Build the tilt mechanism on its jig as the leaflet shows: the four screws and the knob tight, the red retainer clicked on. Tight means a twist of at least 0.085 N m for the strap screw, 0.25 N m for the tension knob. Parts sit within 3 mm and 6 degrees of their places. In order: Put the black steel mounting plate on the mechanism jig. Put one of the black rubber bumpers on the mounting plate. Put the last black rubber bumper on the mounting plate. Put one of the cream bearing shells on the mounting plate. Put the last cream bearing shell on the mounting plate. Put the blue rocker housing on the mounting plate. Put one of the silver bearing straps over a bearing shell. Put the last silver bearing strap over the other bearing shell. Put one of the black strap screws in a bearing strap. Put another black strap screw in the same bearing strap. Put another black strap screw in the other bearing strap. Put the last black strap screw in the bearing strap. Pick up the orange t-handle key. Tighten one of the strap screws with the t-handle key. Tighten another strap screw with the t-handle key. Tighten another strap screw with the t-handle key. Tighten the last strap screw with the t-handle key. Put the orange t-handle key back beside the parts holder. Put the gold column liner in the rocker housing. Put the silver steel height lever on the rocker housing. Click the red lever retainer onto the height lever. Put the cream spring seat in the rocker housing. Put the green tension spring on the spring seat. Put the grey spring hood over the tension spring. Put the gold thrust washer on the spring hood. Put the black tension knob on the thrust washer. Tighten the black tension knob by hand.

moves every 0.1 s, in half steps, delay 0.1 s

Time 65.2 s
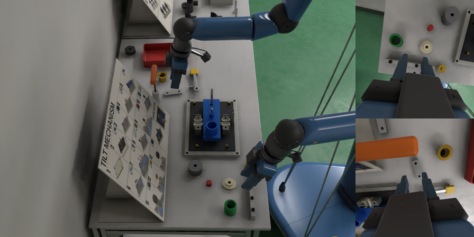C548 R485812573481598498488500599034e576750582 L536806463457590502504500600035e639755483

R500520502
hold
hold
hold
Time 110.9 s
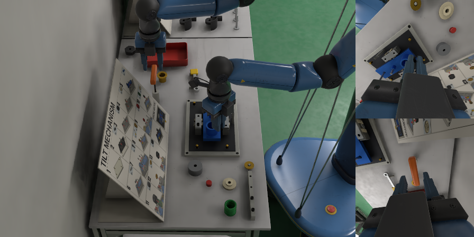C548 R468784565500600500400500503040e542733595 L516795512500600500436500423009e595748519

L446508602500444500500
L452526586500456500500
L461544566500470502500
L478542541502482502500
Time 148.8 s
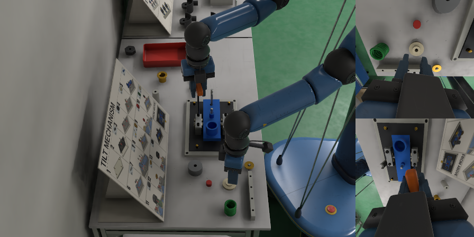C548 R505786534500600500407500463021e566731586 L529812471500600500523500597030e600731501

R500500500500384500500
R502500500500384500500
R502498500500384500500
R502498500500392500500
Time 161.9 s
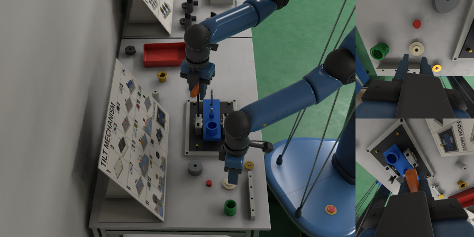C548 R505788534500600500419500558021e566731586 L529812471500600500523500597030e600731501

R500502500500606500500
R500502500500606500500
R500502500500604500500
R500502500500606500500
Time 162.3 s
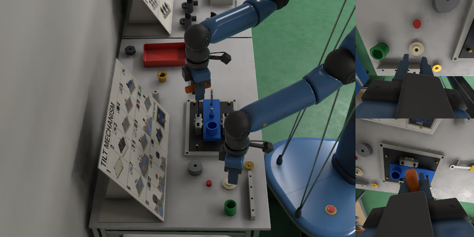C548 R505788534500600500487500599021e566731586 L529812471500600500523500597030e600731501

R500502500500606500500
R500502502500606500500
R500502502500606500500
R500502500500606500500
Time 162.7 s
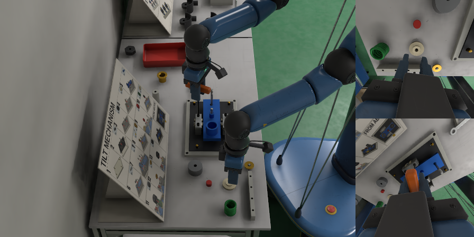C548 R505788534500600500563500577021e566731586 L529812471500600500523500597030e600731501

R500502500500606500500
R500502500500604500500
R500502502500606500500
R500502500500606500500
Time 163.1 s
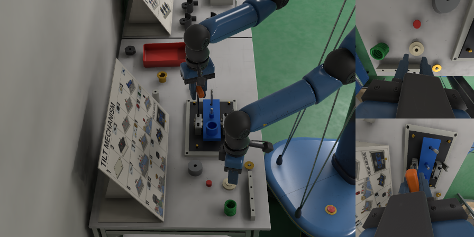C548 R505788534500600500598500518021e566730586 L529812471500600500523500597030e600731501

R500502500500598500500
R500502500500560500500
R500502500500522500500
hold
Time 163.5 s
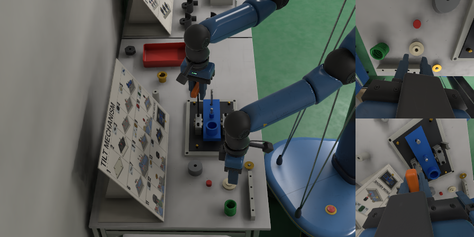C548 R505788534500600500592500462021e566731586 L529812471500600500523500597030e600731501

hold
R500500500500484500500
R500496500500470500500
R500482500500476500500
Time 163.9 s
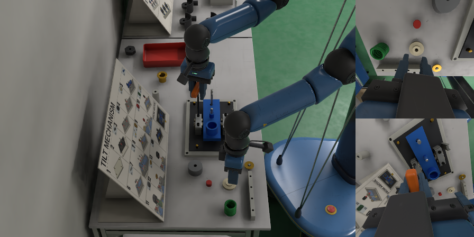C548 R505788534500600500596500471021e566731586 L529812471500600500523500597030e600731501

R500468500500488500500
R500462500500480500500
R500468500500460500500
R500482498500434500500
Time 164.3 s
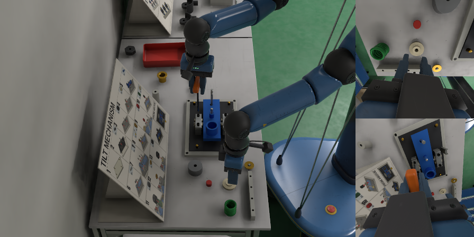C548 R504781534500600499600500491021e565730585 L529812471500600500523500597030e600731501

R500494498500412500500
R500498496500402500500
R500498496500398500500
R500498494500396500500
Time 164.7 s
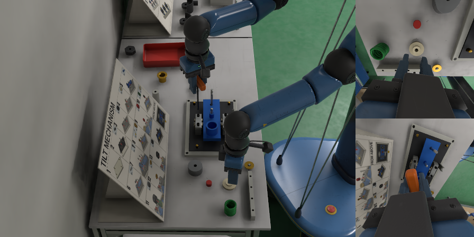C548 R504780533500600500581500559021e565730585 L529812471500600500523500597030e600731501

R500500494500396500500
R500500492500398500500
R500498492500398500500
R500498492500396500500
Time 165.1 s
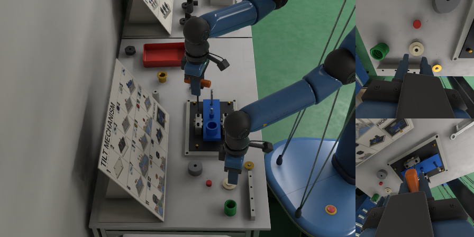C548 R504780531500600500514500599021e564729584 L529812471500600500523500597030e600731501

R500500490500396500500
R500500490500396500500
R500498490500396500500
R501498488500396500500
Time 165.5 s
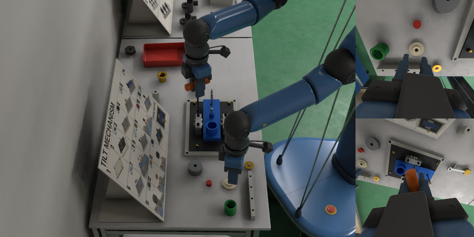C548 R504780529500600500439500579021e564727582 L529812471500600500523500597030e600731501

R501498488500398500500
R501498488500398500500
R500500490500396500500
R500500490500396500500
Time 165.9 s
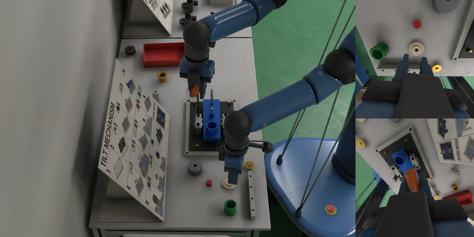C548 R504780527500600501401500512021e563726580 L529812471500600500523500597030e600731501

R500498490500396500500
R500498492500396500500
R500500494500396500500
R500500494500396500500
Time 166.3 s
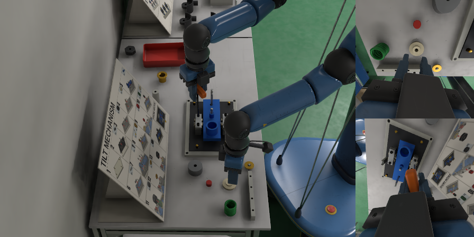C548 R504780525500600501423501437021e563725579 L529812471500600500523500597030e600731501

R500498494498398500500
R500498496498398500500
R500500498500400500500
R500504498500412500500
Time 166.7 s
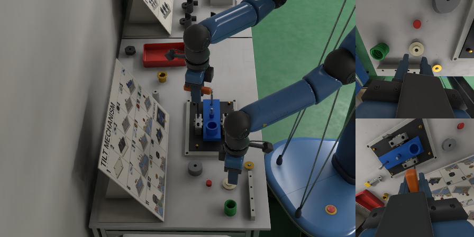C548 R504780524500600500481500402021e562724579 L529812471500600500523500597030e600731501

R500510498500430500500
R500518500500456500500
R500524500500480500500
R500518500500492500500
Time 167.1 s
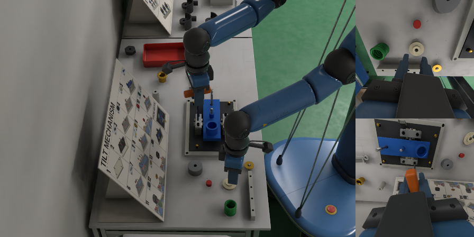C548 R504784523500600500526500403021e562724578 L529812471500600500523500597030e600731501

R500506500
hold
hold
R502502500
R502504500
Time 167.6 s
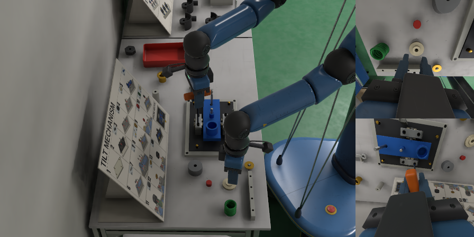C548 R504785523500600500527500404021e562724578 L529812471500600500523500597030e600731501

R502508500
R502512500500508500500
R500508500500548500500
R500506500500590500500
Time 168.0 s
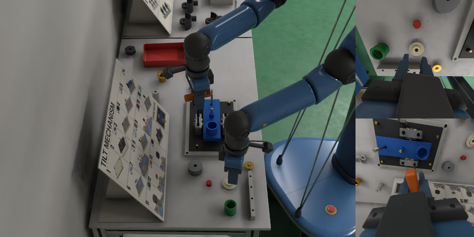C548 R504787523500600500520500402021e562724578 L529812471500600500523500597030e600731501

R500506500500608500500
R500502500500610500500
R500502500500612500500
R500502500500612500500
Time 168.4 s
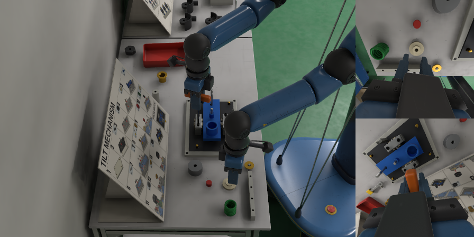C548 R504787523500600500451500413021e562724578 L529812471500600500523500597030e600731501

R500502500500612500500
R500502500500612500500
R500502500500612500500
R500502500500612500500
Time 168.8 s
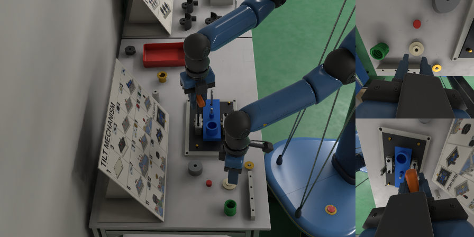C548 R504787523500600500400500491021e562724578 L529812471500600500523500597030e600731501

R500502500500612500500
R500502500500612500500
R500502500500612500500
R500502500500610502500
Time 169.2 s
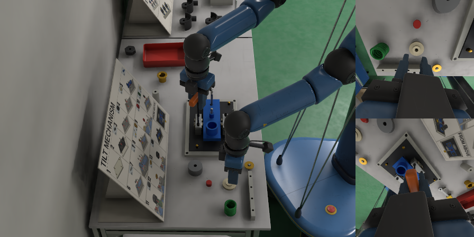C548 R504787523500600501428500569021e562723578 L529812471500600500523500597030e600731501

R500502500500610502500
R500502500500612500500
R500502500498612500500
R500502500498612500500
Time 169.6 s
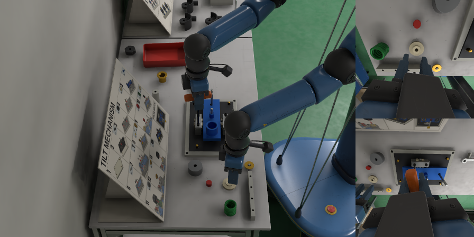C548 R504787523500600501505499600021e562724578 L529812471500600500523500597030e600731501

R500502500500612500500
R500502500500612500500
R500502500500610502500
R500502500500610502500
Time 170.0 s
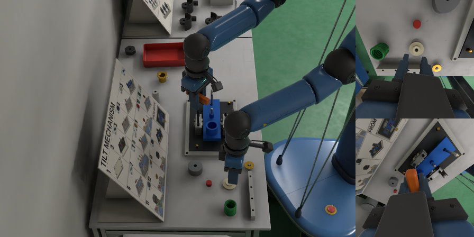C548 R504787523500600500572499569021e562724578 L529812471500600500523500597030e600731501

R500502500500612500500
R500502500500612500500
R500502500500612500500
R500500500500604500500
